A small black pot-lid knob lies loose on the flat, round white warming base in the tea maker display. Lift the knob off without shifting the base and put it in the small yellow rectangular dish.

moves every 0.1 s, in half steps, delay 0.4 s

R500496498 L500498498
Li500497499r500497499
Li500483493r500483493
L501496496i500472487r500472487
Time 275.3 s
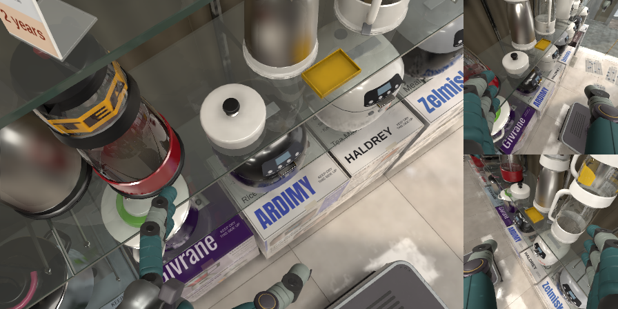C569 R628643376420559512505487599202t500381732i537616735m500616735r463616735e693521277 L484653269538556573589498455201t500620732i537383734m500383734r463383734e506516160

R501496496 L501496496i500463478r500463478
hold
Li500480485r500480485
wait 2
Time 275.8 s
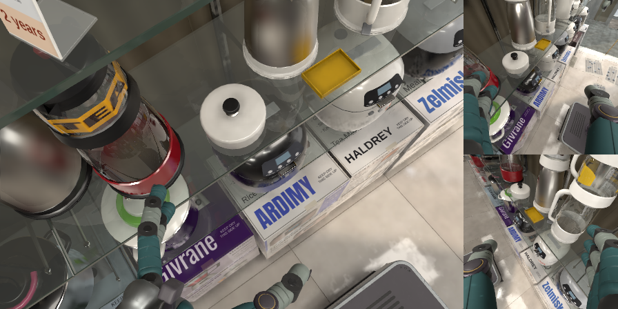C569 R628643376420559512505487599202t500381732i537616735m500616735r463616735e693521277 L484653269538556573589498455201t500620732i537356722m500383734r463356722e506516160

L502498500t500499500m500501500
L507508509496494499500t500494500m500506500
L515518520492488497500t500488500m500512500
L520528534488484498500t500489500m500512500
L523532541481478496500t500490500m500511500
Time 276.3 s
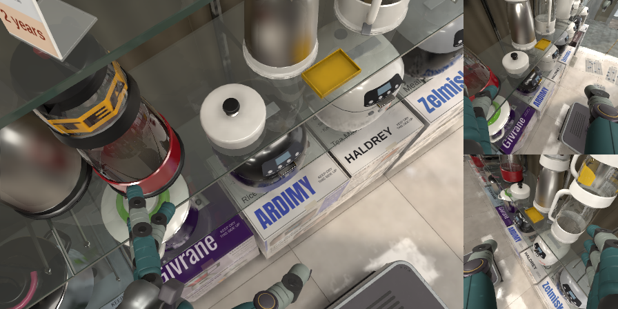C569 R628643376420559512505487599202t500381732i537616735m500616735r463616735e693521277 L484653269538556573589498455201t500619732i537336707m500383735r463336707e506516160

L526534545477474497500t500493500m500511500
L524530547477472497500t500494500m500511500
L522526548480470499500t500494500m500511500
L520524550480468499500t500493499m500511500
L520522550482468500500t500492499m500511500
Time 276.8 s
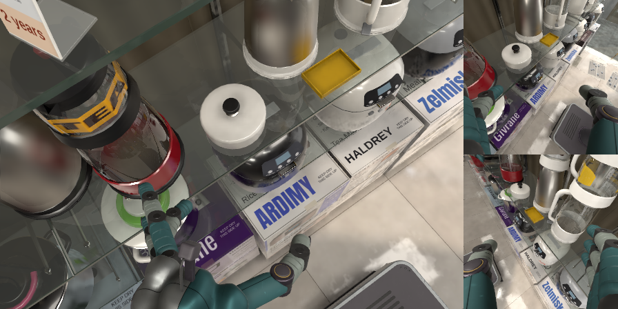C569 R628643376420559512505487599202t500381732i537616735m500616735r463616735e693521277 L489662279529565570595488471175t500604733i537336707m500401735r463336707e507516165

L518518550482468500500t500492499m500511500
L516516550484466502500t500492500m500512500
L515514555488466503500t500491500m500512500
L513512555491466505500t500491500m500512500
L511508557491466507500t500490500m500512500
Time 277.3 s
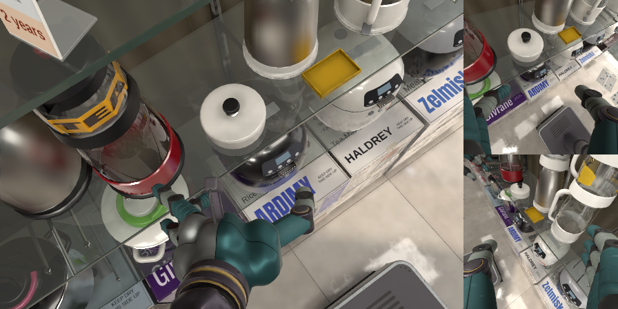C569 R628643376420559512506487599202t500381732i537616735m500616735r463616735e693521277 L494670293513577562598482503147t500594732i537336707m500418735r463336707e510515174

L509504555493466507500t500490500m500512500e478524547
L505498558497464508500t500490500m500512500e474530548
L499496559499464510500t500490500m500512500
L502496560502468512500t500490500m500511500
L500494561504468514500t500490500m500505500
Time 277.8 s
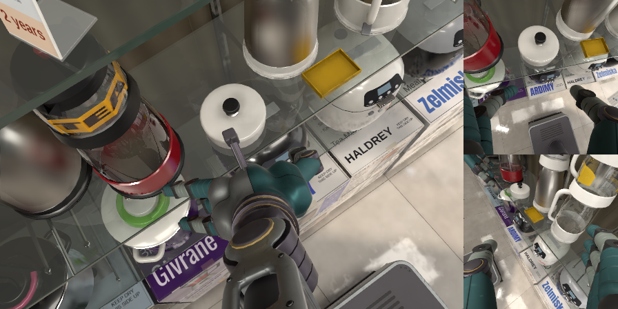C569 R629643376420559513506487599202t500381732i537616735m500616735r463616735e693521277 L497676309491584554592487536116t500581732i537336707m500437735r463336707e510517188

L498494561506468515500t500489500m500504500
L493494559506468517500t500488500
L491494560506468517500t500488500
L488494562506468517500t500488500
L484494563506470519500t500498500m500505499
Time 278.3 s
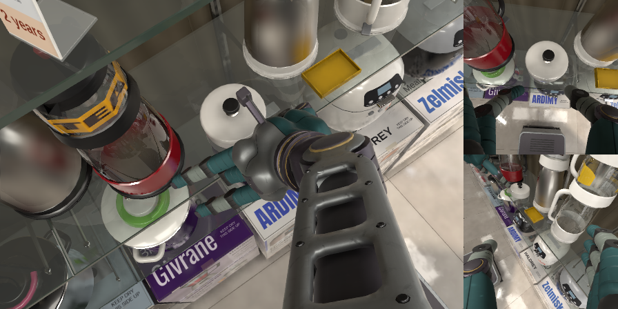C569 R629643376420559513506487599202t500381732i537616735m500616735r463616735e693521277 L496676325466582546576495565089t500567732i537336707m500449735r463336707e511524207

L479500557506474517500t500493499i500504503m500515497r500504503
L478504547506478515500t500496500i500500499m500499500r500500499
L478508533505484511500t500496500i500498498m500495501r500498498
L482510520505490509500
L489506507505496505500
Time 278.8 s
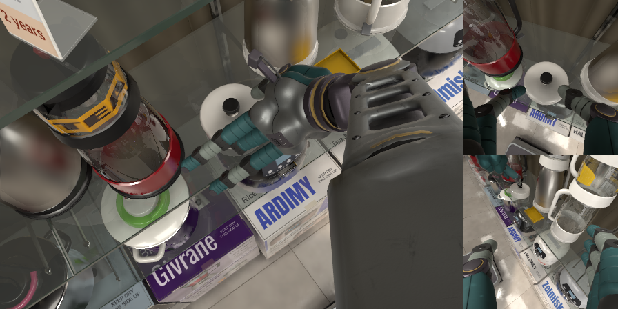C569 R629643376420559513506487599202t500381732i537616735m500616735r463616735e693521276 L492676341443575534554503584071t500555732i537337708m500456734r463337708e518534231

Li500494494r500494495
hold
Lr500497497
Li500494495
L498498498
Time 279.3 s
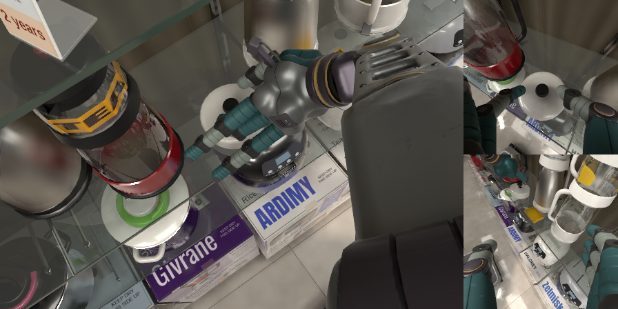C569 R629643376420559512506487599202t500381732i537616735m500616735r463616735e693521276 L488678347436570530545504589071t500551732i537339710m500452735r463338709e521540240

L498496496i500496496
L497494494i500500499
Li500501501
L498496496
hold
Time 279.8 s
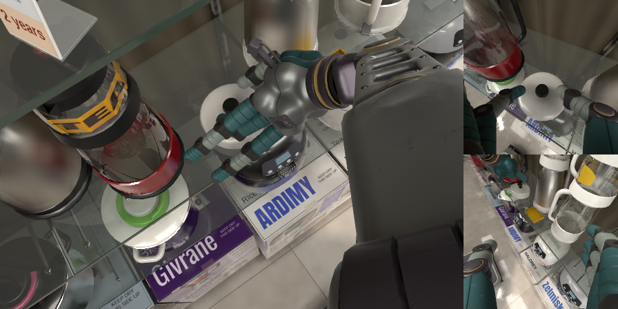C569 R629643376420559512505487599202t500381732i537616735m500616735r463616735e693521277 L488678347435570531546503589071t500551732i537335706m500451735r463335706e521540240

hold
L496508501
L495520505t500497500m500503500
L493528505t500498500i500501501r500501501
L495526505t500494499i500506505m500509498r500507506
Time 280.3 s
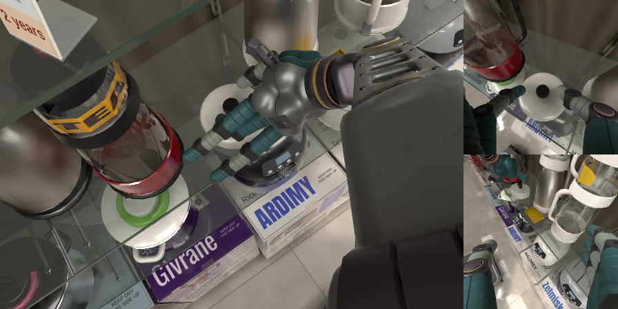C569 R629643376420559512505487599202t500381732i537616735m500616735r463616735e693521277 L487678347436570531546503589071t500551732i537336707m500451735r463335706e521540240

L496522501t500496500i500500499m500504500r500501500
L498516498t500495500i500499498m500504500r500499499
Lt500499500i500496497m500500501
Lt500494499i500503503m500509498r500503503
Lt500498500i500499500m500501500r500499500
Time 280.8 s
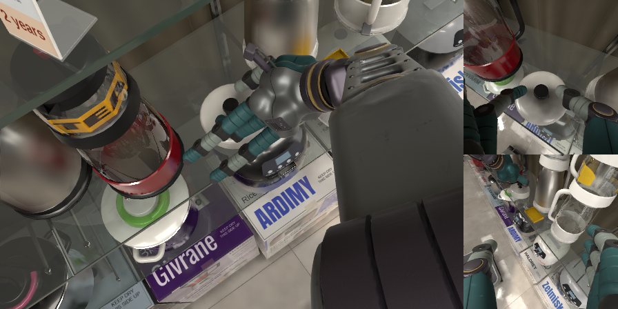C569 R628643376420559512505487599202t500381732i537616735m500616735r463616735e693521277 L486685348435570530545504589061t500547731i537340710m500458734r463340710e521545244

Lt500497500i500502501m500504500r500501501
Lt500493499i500501500m500508498r500507505
Lt500496501i500496496m500503501r500499499
Lt500496501m500503501
Lt500497501m500501502
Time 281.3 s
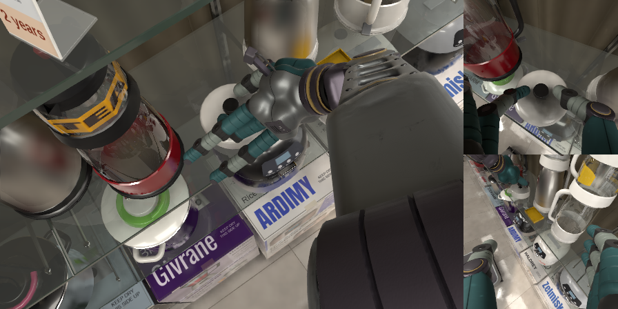C569 R629643376420559512505487599202t500381732i537616735m500616735r463616735e693521277 L486687348435570531546503589053t500543731i537340710m500462734r463337708e521545244

Lt500495500m500504500
Lt500495500m500505500
Lt500495500m500505500
Lt500495500m500505500
Lt500498499m500503499
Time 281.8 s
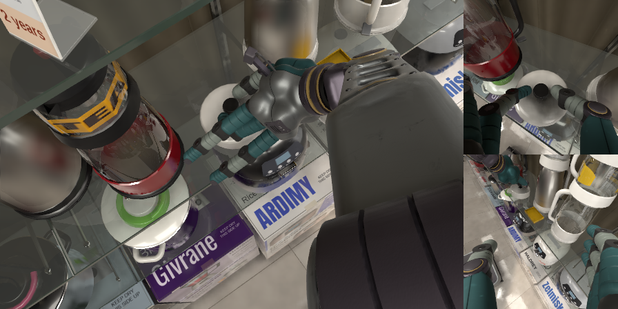C569 R629643376420559512505487599202t500381732i537616735m500616735r463616735e693521277 L486687348435570531546503589040t500537732i537341712m500468735r463336707e521545244

Lt500494498i500498499m500510497r500506505
Lt500490496i500504503m500517494r500510508
Lt500488496i500509507m500519493r500510508
Lt500487496i500510508m500520493r500510508
Lt500487496i500510507r500510507
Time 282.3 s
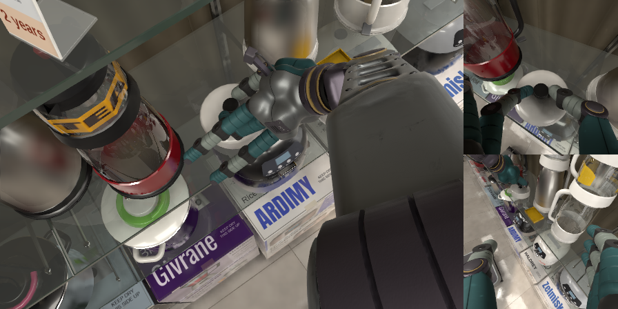C569 R629643376420559512505487599202t500381732i537616735m500616735r463616735e693521277 L486687348436570531546503589033t500533732i537341711m500471735r463337708e521545244

Li500511507r500511507
Lt500486496i500510507m500520493r500511507
Li500511507m500521493r500511507
Li500509505m500521492r500511506
L501496496i500504502r500511506
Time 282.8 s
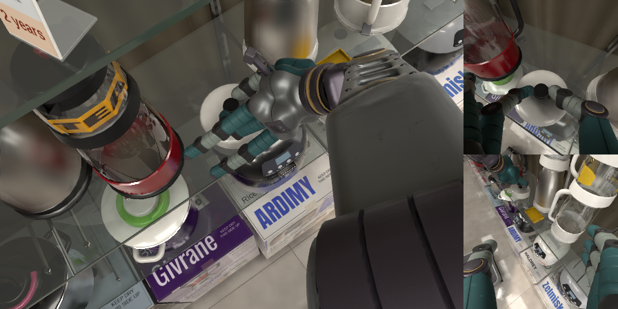C569 R629643376420559512505487599202t500381732i537616735m500616735r463616735e693521277 L486687348436570531546503589031t500532731i537355722m500472734r463354720e521545244

Li500503501r500510505
Li500504502r500508504
hold
Li500505502r500503501
hold
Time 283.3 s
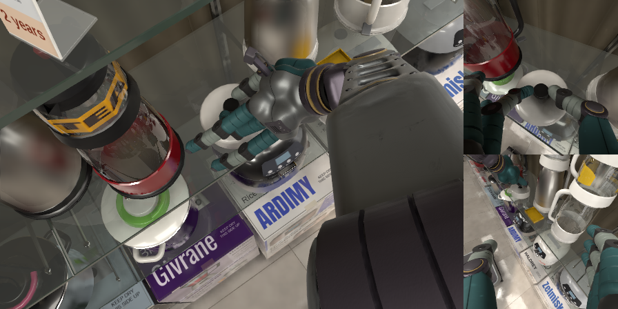C569 R629643376420559512505487599202t500381732i537616735m500616735r463616735e693521277 L486687348436570531546503589031t500532732i537366728m500472734r463370730e521545244

L499492496
L499484496i500504501
L501474496
L503466494
L507462493
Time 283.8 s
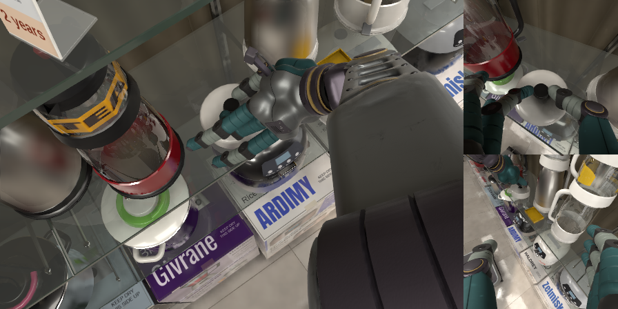C569 R629643376420559512505487599202t500381732i537616735m500616735r463616735e693521277 L486686348435570531546503589031t500532732i537373731m500472734r463376732e521545244

L509466493
L507476493
L501488494
hold
hold
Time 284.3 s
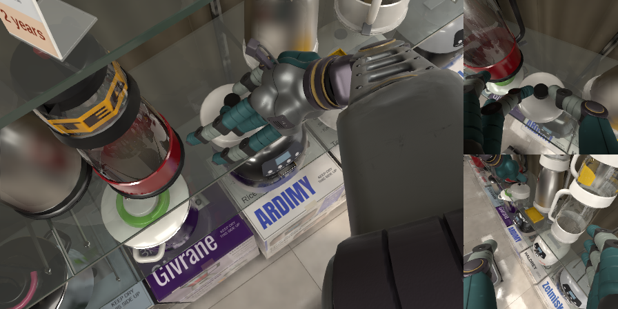C569 R629643376420559512505487599202t500381732i537616735m500616735r463616735e693521277 L488679348436570531546503589031t500532732i537376732m500472734r463376732e522540240

L499496496
L508494499498502500500
L523494505498506502500
L538494513498512502500
L553492520496518502500e510506513
